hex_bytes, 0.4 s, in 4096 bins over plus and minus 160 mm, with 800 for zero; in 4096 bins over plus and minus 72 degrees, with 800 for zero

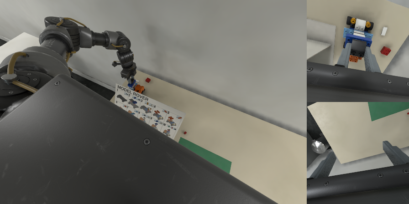R 568 281 -57, 0 100 0, -85 0 53, 110. L -154 681 538, 0 100 0, 42 0 91, 30. Base. Head 32 62. Camera 831, 0 88 47, 100 0 0

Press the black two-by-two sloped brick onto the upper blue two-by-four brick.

8008008008008008000007FD803830801800807D94800800800800800
